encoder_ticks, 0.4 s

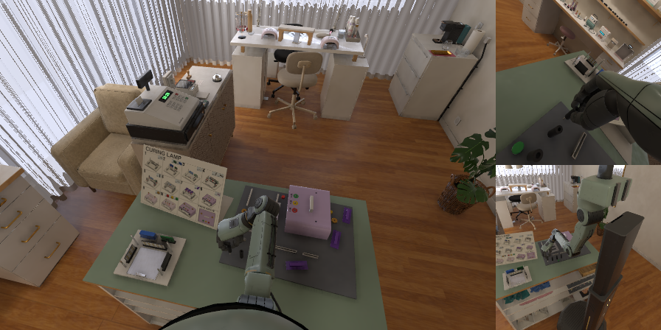R joints 18 17 72 40 -97 -99, 549 -14 82, 1 6 -100, 11 99 6, 3, tips 20 45 148, 31 71 150, 8 63 149, -13 50 70. Torso joints 838. Base. Camera 110 -13 990, 69 -11 -72, -16 -99 0
2250,2244,2868,2500,948,918,3,20,45,148,31,71,150,8,63,149,-13,50,70,838,0,0,2048

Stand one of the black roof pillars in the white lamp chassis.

2243,2236,2911,2503,926,946,0,22,58,144,30,61,147,8,60,147,-13,51,68,838,0,0,2048
